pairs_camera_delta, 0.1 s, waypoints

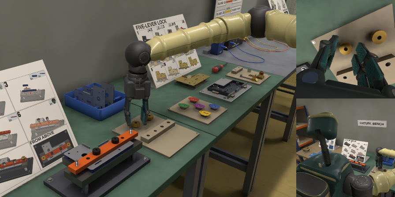R -42 68 1155, -5 91 42, 97 -5 22, 42. Camera 594, 5 -91 -42

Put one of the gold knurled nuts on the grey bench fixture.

position x=-1 y=+9 z=+4 rotation rx=+0.1 ry=+0.0 rz=+0.1
